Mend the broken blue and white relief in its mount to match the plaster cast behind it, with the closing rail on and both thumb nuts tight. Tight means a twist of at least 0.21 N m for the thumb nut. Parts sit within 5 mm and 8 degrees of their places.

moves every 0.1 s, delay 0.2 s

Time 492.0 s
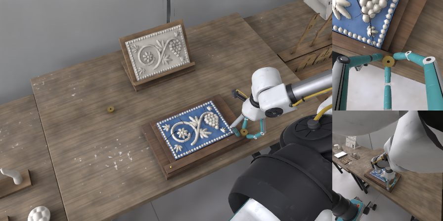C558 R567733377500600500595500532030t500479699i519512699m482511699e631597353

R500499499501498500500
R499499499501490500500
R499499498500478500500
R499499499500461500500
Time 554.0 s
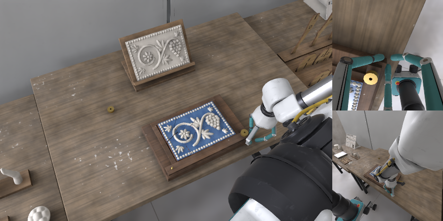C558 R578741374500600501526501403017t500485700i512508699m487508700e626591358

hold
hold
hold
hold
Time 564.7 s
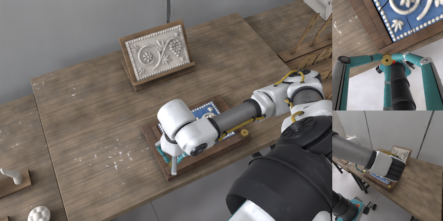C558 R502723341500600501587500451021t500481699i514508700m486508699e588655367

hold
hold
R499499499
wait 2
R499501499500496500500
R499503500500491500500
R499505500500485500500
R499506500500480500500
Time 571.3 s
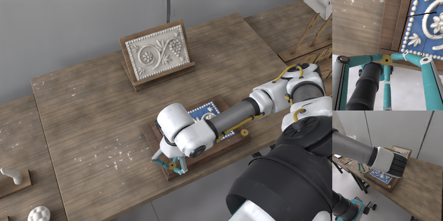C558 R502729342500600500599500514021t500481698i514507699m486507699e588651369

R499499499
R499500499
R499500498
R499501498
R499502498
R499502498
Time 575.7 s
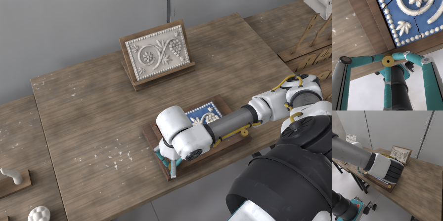C558 R501733342500600500585500448021t500484699i516508700m486509699e588657365

R501499498500567500500i483493494m514492495
R501499498500567500500t500511497e505520478
R501499498500566500500t500512496i482492494m516492494
R500499498500566500500t500514495i481491493m518491493
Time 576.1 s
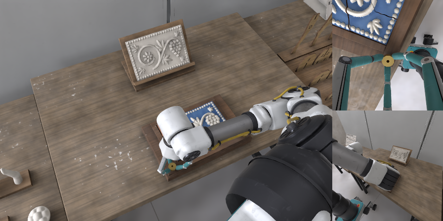C558 R501733342500600500523500403021t500483699i516508699m485508699e590663359

R500499498500566500500e501525471
R500499497500566499500t500513496
R500499497500566499500
R500498497500566499500e497521469
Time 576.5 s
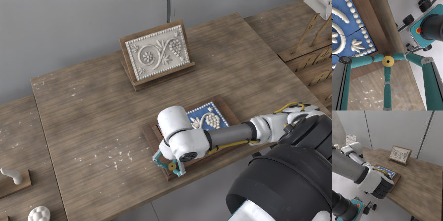C558 R501733342500600500447500415021t500484699i516509699m485508699e590671350

R500498497500567500500e499511481
R499498497501567500500e501502494
R499499497501566500500e502501498
R499499497500566500500e502500499
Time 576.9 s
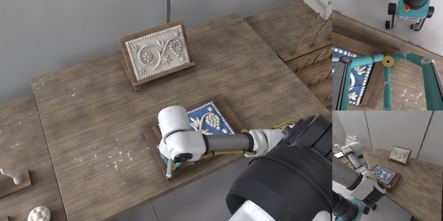C558 R501733342500600499402500479021t500484699i516509699m485508699e589679340

R499499497500566500500e502501497
R499498497500566500500e502500498
R498498497500566500500e502501496
R498498497500566500500e502500498
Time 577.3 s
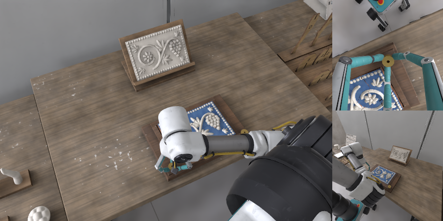C558 R501733342500600499416501555021t500484699i516509699m485508699e589680339

R498499498500567500500e502502496
R498499498500567500500e502501498
R498499498501566500500e502502496
R498498499501564500500e503500498
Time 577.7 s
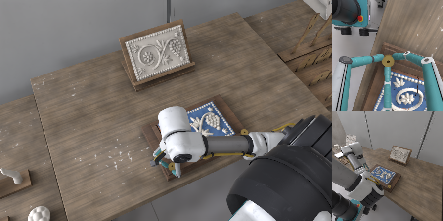C558 R501733342500600499480501598021t500484699i516509699m485508699e589681338

R498498499501555500500e502503493
R499498499500543501500
R499498499500526501500
hold
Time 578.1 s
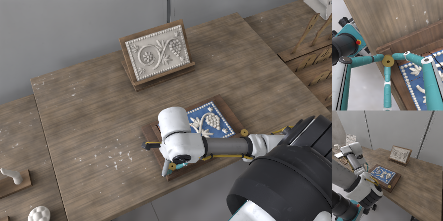C558 R501733342500600500550500586021t500484699i516509699m485508699e588682336

hold
hold
Rt500509497i485493495m514494495
Rt500503499i495497499m505498499
Rt500499500i501500500m499500500
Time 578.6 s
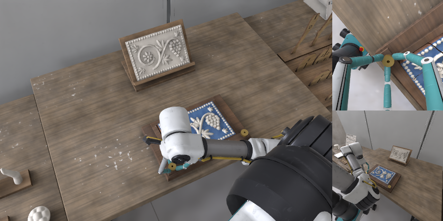C558 R500733342499600500564501577022t500484699i516509700m484509700e588684333

Rt500499500i501501500m499500500
Rt500498500i502501500m499501500
Rt500498500i502501500m499501500
Rt500494500i505502500m496503499
Rt500494500m495503499
Rm497502500
Rt500498500m499501500
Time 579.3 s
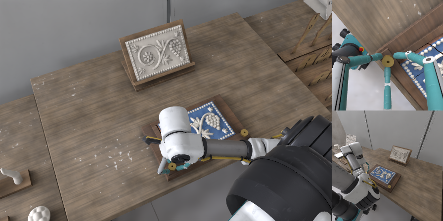C558 R500732342499600500563501577032t500478699i520511700m480511700e588684333

R500500498500499499500
R500499498500490499500
R499499498500478500500
R500499499500460500500
R500499500500447501500
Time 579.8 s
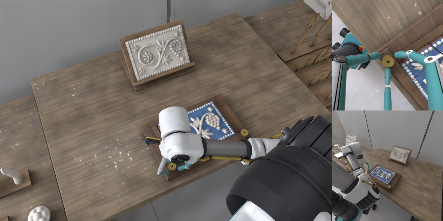C558 R500733342500600500561500579037t500475699i522512700m478513699e588683333

R501499499500439500500e510471540
R500498499500437500500
R500498499500437500500
R500499499499436500500
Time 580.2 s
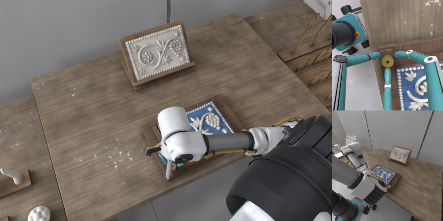C558 R500733342499600500510500599037t500475699i522512700m478513699e590677343

R500499498499436500500
R500499499499436500500
R500499498500436500500
R500500499500436500500
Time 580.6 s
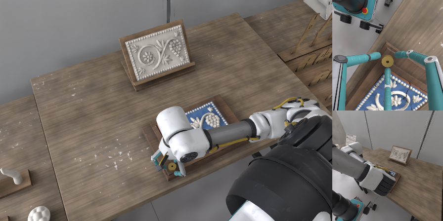C558 R500733342500600500439500579037t500475699i522512700m478513699e590668354

R500500498500436500500
R500499499499436500500
R500499499499436500500
R500498499500436500500
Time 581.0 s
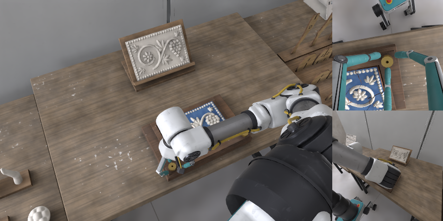C558 R500733341500600500401500514037t500475699i522512700m478513699e589661361

R500499498500436500500
R500499498500436500500
R500499498500436500500
R500499499500436500500
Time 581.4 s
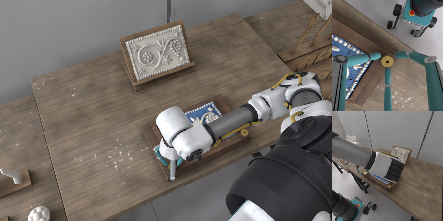C558 R501733341501600500419500442037t500475699i522512700m478513699e587655367

R500499498500436500500
R500499499500436500500
R500499499500436500500
R500499499500436500500
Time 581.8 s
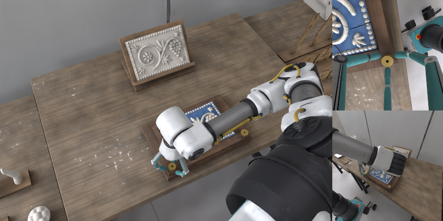C558 R501733341501600500482500402037t500475699i522512700m478513699e586651371

R500499498500436500500
R500499498500435500500
R500498498500435500500e497483510
R500498499500436500500
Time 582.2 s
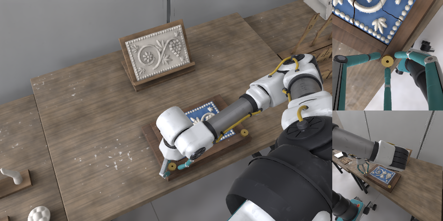C558 R501733342500600501555500417037t500475699i522512700m478513699e584646374

R499499499500436500500
R499499499500438500500
R500499499500446500500
R500499499500458500500
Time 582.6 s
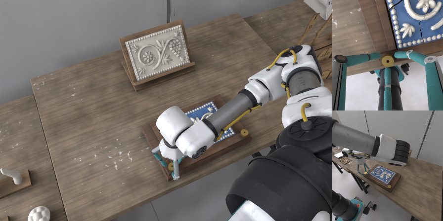C558 R501733342500600501598500479037t500475699i522512700m478513699e582641377

R500499498500475500500
hold
hold
hold
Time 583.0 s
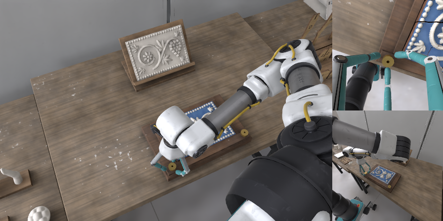C558 R501733342499600501595500533037t500475699i522512700m478513699e581639379

R500499499500499500500
R500499499500497500500t500501500i496499499m502499500
Rt500504500i495497499m504498500
hold
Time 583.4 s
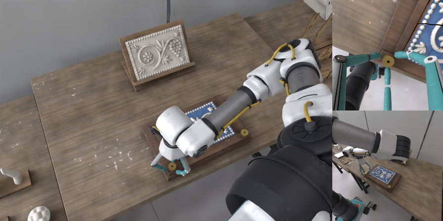C558 R500733342499600500593500536037t500475699i522512700m478513699e581639379

Rt500504500i496498500m504498500
Rt500504500i496498500m504498500
R500498499i501501500m504498500
Rt500499501i499499500m501499500
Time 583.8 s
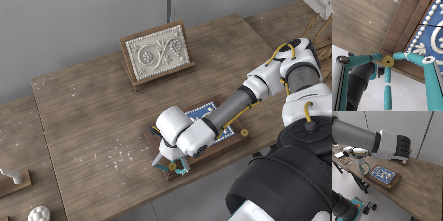C558 R501733342499600500593500538027t500480699i517510699m483510699e581638379

Rt500503499i493496498m506496498
R500499499t500506498i489494497m509494497
Rt500505498i491495497m508495497
Rt500505498i490495496m510495496
Rt500506498i488494496m512494496
R500499498500502500500
R500499498500511500500t500507498m512494496
R500499498500523500500i488494496
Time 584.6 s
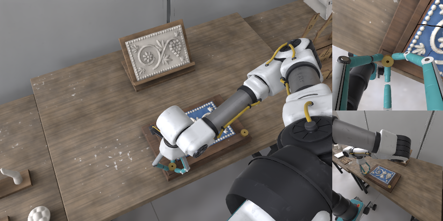C558 R501733342499600500593500538022t500483698i516509699m485509699e581638379

R500499498500539500500i487494496m512493496
R500499498500552500500i486494495m511492495
R500499498500560500500t500508498
R500499498500564500500i485494495m512491495
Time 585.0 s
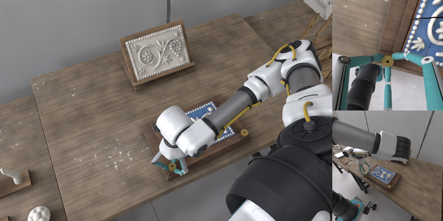C558 R501733342500600500599500516022t500483698i516508699m486509699e582640378

R500499498500564500500
R500499499500564500500
R500499499500564500500t500509497
R499499499500565499500t500507498i488496496m509494497
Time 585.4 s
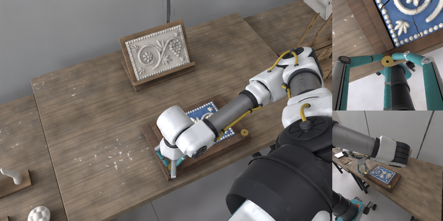C558 R501733342500600500584500445022t500482698i516508699m486509699e584644375

R499499498500565499500
R499499498500564499500
R500499498501564500500i488495496m510493496e507508492
R500499499501564500500
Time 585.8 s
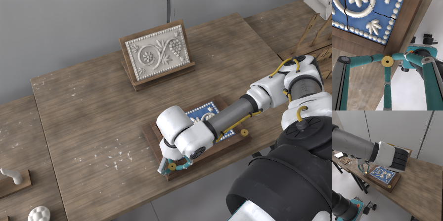C558 R501733341501600500522500402022t500483698i516509699m485509699e585648372

R500499499501564500500i489495496
R500499499500564500500
R500499498500565500500
R500499498500565500500t500506498
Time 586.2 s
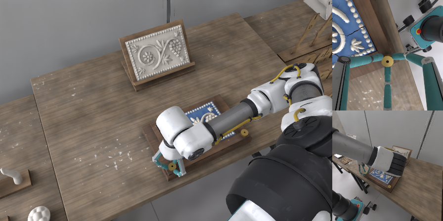C558 R501733341501600500448500414022t500482698i516509699m485509699e587652369

R500499498500564500500
R500499498500564500500
R500498498500564500500
R500498498500564500500
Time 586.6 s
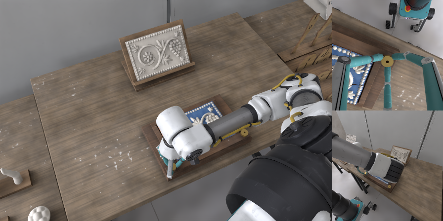C558 R500733341500600499403500474022t500482698i515508699m485509699e588657365

R500498498500564500500t500508498i488494496m512492495
R500499498500564500500t500509497i486493495m514491494
R500499498500565500500t500511497i484492494m516490494
R500499498500565499500t500510497
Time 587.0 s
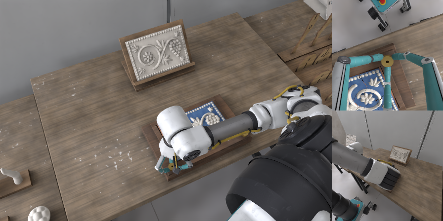C558 R500733341500600499413500548022t500482698i515509699m485509699e590664359

R500499498500564499500i484491494e502520475
R500499498501564499500m515489494
R500498498501564500500
R500498498501563500500
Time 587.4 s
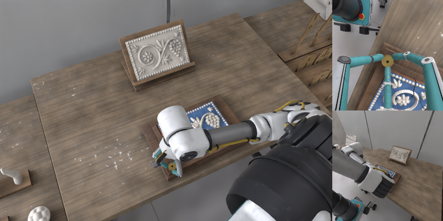C558 R500733342499600499471501596022t500483698i515509699m485509699e590671350

R500498498500554500500
R500499498500541500500e497516475
R500499498501525500500
hold
